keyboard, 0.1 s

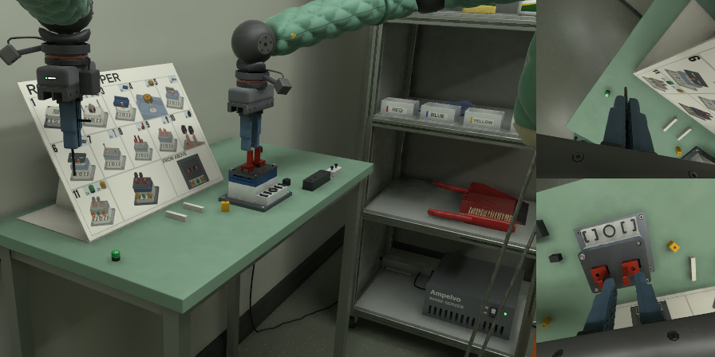R -26 297 1124, 0 100 0, -49 0 -87, 23. L -304 232 852, 0 100 0, 9 0 100, 3. Base. Camera 1224, 1 32 95, 100 -4 0

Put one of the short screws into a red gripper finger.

R> d9 r6 w9 e3 L> x3 B 0 0 -0.1
